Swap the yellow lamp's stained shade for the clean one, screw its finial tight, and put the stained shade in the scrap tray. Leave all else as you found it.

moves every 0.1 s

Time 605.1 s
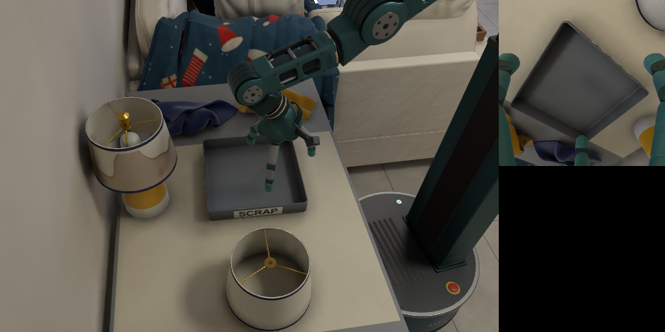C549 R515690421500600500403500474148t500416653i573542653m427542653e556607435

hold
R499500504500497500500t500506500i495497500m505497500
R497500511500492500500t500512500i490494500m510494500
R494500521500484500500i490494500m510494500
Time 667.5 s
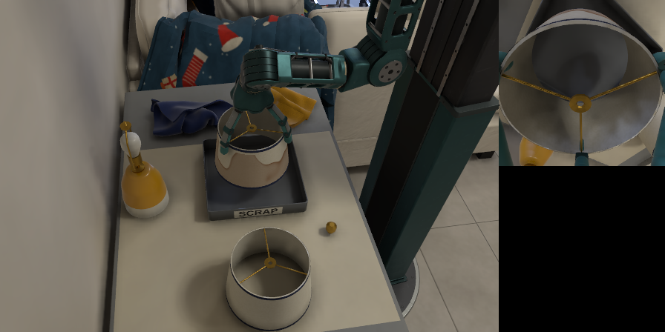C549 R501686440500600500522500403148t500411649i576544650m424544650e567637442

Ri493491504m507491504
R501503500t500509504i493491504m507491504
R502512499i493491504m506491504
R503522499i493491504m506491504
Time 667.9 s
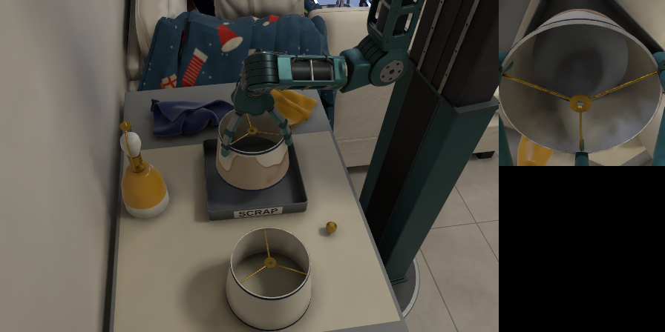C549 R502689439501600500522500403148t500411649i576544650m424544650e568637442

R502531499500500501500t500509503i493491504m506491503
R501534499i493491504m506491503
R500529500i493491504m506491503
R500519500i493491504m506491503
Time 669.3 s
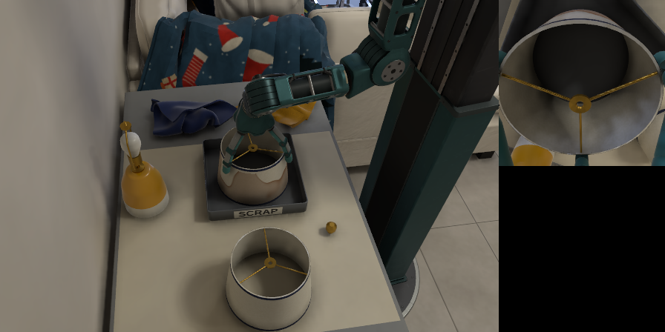C549 R502703439500600499522500403148t500409648i578545648m422545649e569637442

Rt500491494i507504495m493504494
Rt500487491i513507491m488507491
R500496500t500487490i513508491m487507491
R500487500t500492494i509505494
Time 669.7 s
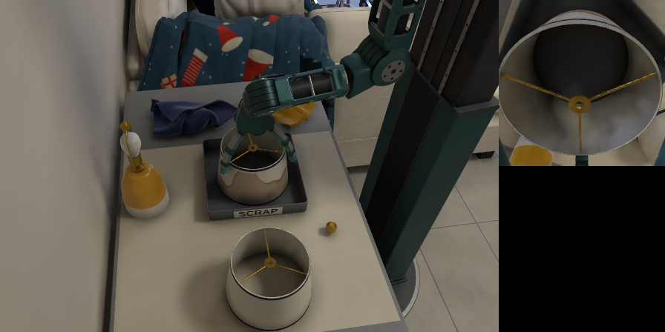C549 R502702439500600500522500403148t500397640i589551641m412551641e569637442

R500479499
R500473497m498501499
R501472490500498500500
R502474475500495499500
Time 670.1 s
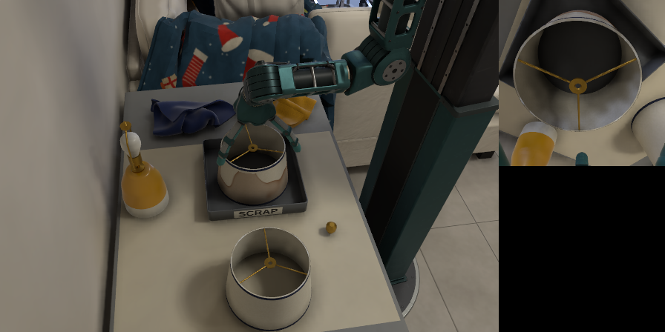C549 R502692438499600500523500403148t500393637i592553639m408553639e569637443

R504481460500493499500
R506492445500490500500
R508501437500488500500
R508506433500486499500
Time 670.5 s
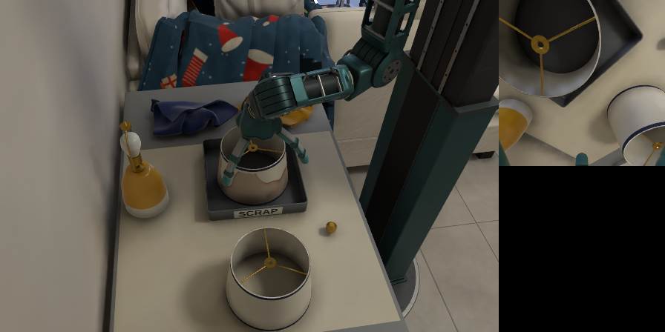C549 R505688418499600501536501407148t500393637i592553639m407553639e564637440

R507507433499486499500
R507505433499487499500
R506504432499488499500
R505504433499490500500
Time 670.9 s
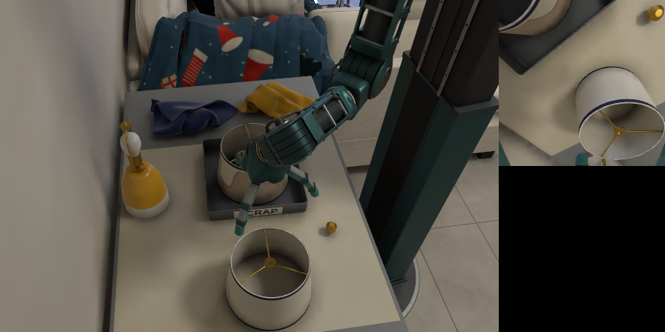C549 R507690390500600501552501415148t500393637i592553639m407553639e556635428

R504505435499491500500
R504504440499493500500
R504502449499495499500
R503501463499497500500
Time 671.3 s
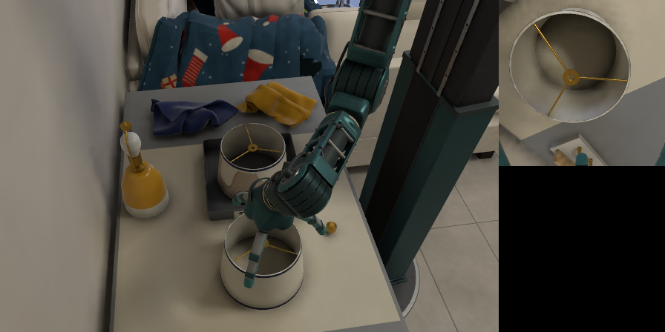C549 R509692366500600501561501421148t500393637i592553639m407553638e550629410

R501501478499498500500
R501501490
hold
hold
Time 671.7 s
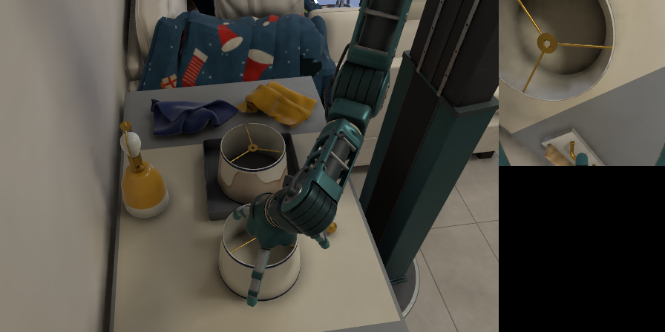C549 R510692360500600501562501422148t500393637i592553639m407553638e549627405

hold
R497500509
R494501519
R492501531
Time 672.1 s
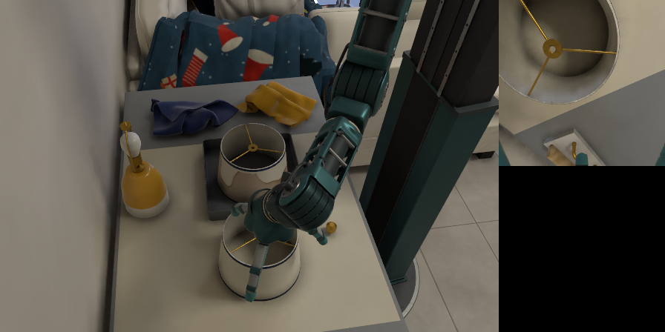C549 R508692363500600500562500422148t500393637i592553639m407553638e549628408

R491501536
R491501533
R493500524
R497500512500500500500
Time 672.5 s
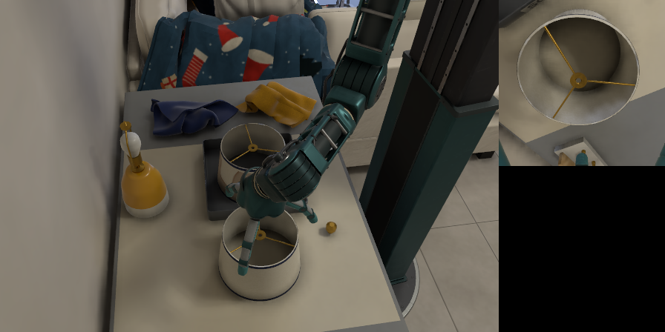C549 R505692376500600500562500422148t500393637i592553639m407553638e551632418

hold
hold
R500500500
R500501501
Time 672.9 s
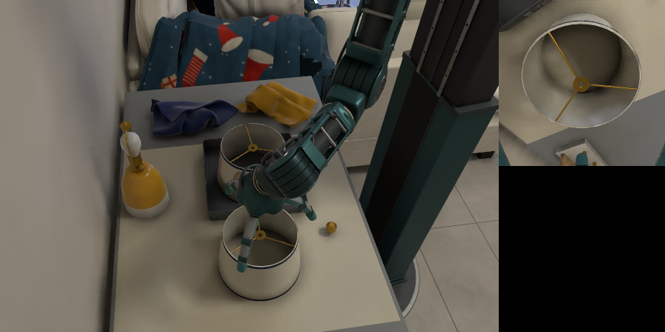C549 R505692377500600500562500422148t500393637i592553639m407553638e552632419

R500506501
R500513500
R500520499
R500524499
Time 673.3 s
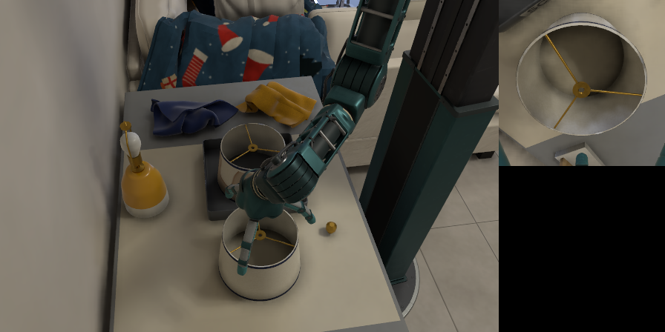C549 R505697377500600500562500422148t500393637i592553639m407553638e551632418

R501522500
R500516501
R500508501
hold
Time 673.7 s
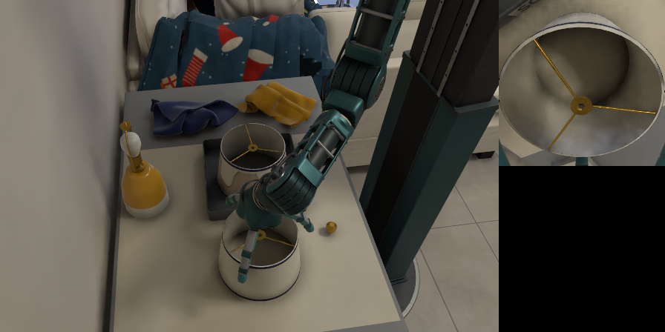C549 R505704377500600500562500422148t500393637i592553639m407553638e551632417

hold
Rt500504503i497499501m503498501
Rt500509507i492496505m508495505
Rt500513510i489494508m511494508
Rt500511508i490494508m511494508
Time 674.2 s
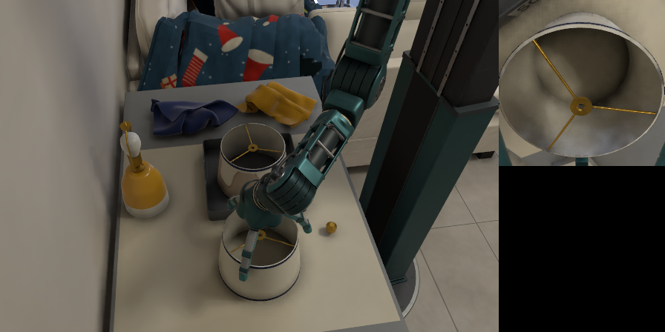C549 R505704377500600500562500422148t500401643i586550643m414550643e551632417

Rt500510507i490494508m509495508
Rt500509505i490494507m509495507
Rt500508505i489494505m502499501
Rt500500499i499499501m503498502
